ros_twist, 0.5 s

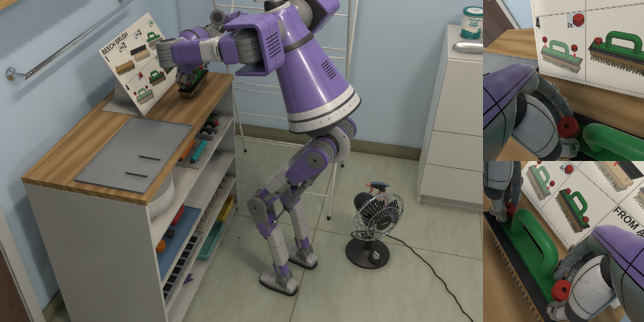R 536 -122 69, -13 11 -99, 63 78 0, 27, tips 15 23 124, 24 65 126, 6 66 125, -10 40 66. L 488 31 69, 16 -7 -98, -39 -92 0, 26, tips 15 -25 124, 24 -66 125, 6 -66 125, -10 -40 66. Base. Camera -819 1501 1081, 47 -66 -59, -83 -56 -3

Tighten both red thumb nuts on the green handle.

right_twist: {linear: {x: -0.007, y: -0.001, z: 0.000}, angular: {x: 0.00, y: 0.01, z: -1.62}}
right_gripper: {position: 0.019}
right_thumb: {thumb_x: 0.002, thumb_y: 0.015, thumb_z: -0.002}
right_index: {index_x: -0.002, index_y: -0.006, index_z: -0.002}
right_middle: {middle_x: 0.000, middle_y: -0.005, middle_z: -0.002}
right_ring: {ring_x: 0.000, ring_y: 0.000, ring_z: -0.001}
left_twist: {linear: {x: -0.003, y: -0.001, z: -0.001}, angular: {x: 0.00, y: 0.00, z: -1.62}}
left_gripper: {position: 0.005}
left_thumb: {thumb_x: 0.002, thumb_y: -0.036, thumb_z: -0.006}
left_index: {index_x: -0.002, index_y: 0.008, index_z: -0.004}
left_middle: {middle_x: 0.000, middle_y: 0.009, middle_z: -0.004}
left_ring: {ring_x: 0.000, ring_y: 0.000, ring_z: -0.005}
cmd_vel: {linear: {x: 0.000, y: 0.000}, angular: {z: 0.000}}
